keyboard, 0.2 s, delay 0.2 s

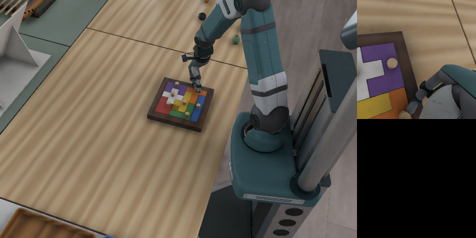R 122 1114 1077, 14 84 -52, -24 54 80, 21, tips 21 4 125, 20 42 116, 5 40 64. Base. Camera 1151, 3 78 63, 100 -4 0

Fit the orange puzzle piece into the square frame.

> d1 r23 s1 x1
